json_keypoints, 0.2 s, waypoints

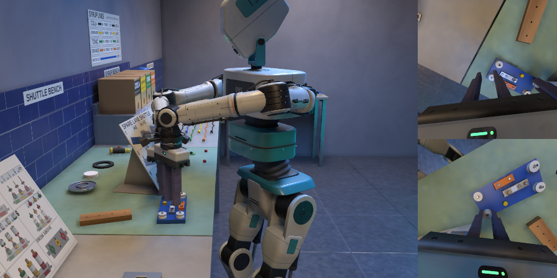R 475 36 44, 0 0 -100, 89 45 0, 25. L 530 225 88, 0 0 -100, 14 -99 0, 34. Base. Camera 980 1285 565, -46 -85 -24, -88 48 -1
{"right": {"points": [475.6, 36.2, 163.8, 455.3, 26.2, 43.9, 495.1, 46.5, 43.8]}, "left": {"points": [529.7, 225.1, 208.2, 533.5, 197.9, 88.3, 525.9, 251.6, 88.2]}, "base": [0.0, 0.0, 0.000]}

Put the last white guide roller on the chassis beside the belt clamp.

{"right": {"points": [475.1, 36.5, 155.6, 466.1, 32.5, 35.6, 483.9, 41.6, 35.6]}, "left": {"points": [529.9, 225.2, 208.1, 533.6, 198.0, 88.2, 526.0, 251.7, 88.1]}}
